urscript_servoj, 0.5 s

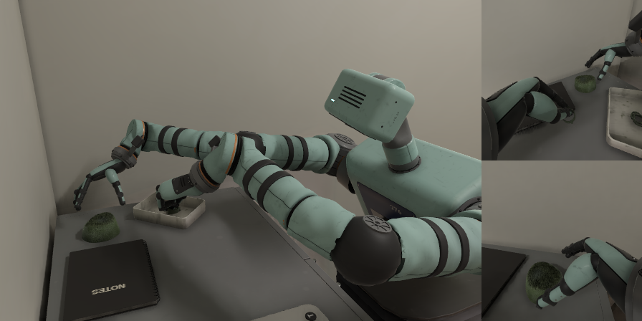R joints 133 14 113 64 99 97 124, 802 -276 62, 13 65 -74, 98 -21 0, 81, tips 13 -11 103, 18 89 104, 4 89 105. L joints 125 36 -67 85 84 -77 117, 670 -126 96, 5 -56 -83, -100 -3 -4, 0, tips 14 -34 104, 14 -45 105, 5 -38 52. Torso joints 28. Camera 800 597 460, -35 -87 -34, -93 38 0
servoj([2.3292, 0.2513, 1.9646, 1.1238, 1.7285, 1.6909, 2.1588]) # right
rq_move(0) # right
set_thumb([0.013, -0.011, 0.103]) # right
set_index([0.018, 0.089, 0.104]) # right
set_middle([0.004, 0.089, 0.105]) # right
servoj([2.1807, 0.6282, -1.1626, 1.4796, 1.4734, -1.3487, 2.0424]) # left
rq_move(255) # left
set_thumb([0.014, -0.034, 0.104]) # left
set_index([0.014, -0.045, 0.105]) # left
set_middle([0.005, -0.038, 0.052]) # left
set_torso([0.028])

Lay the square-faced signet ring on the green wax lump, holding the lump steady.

servoj([2.2842, 0.1693, 1.9977, 1.1612, 1.8217, 1.6078, 2.1674]) # right
set_index([0.018, 0.089, 0.105]) # right
set_thumb([0.015, -0.046, 0.099]) # left
set_index([0.016, -0.034, 0.100]) # left
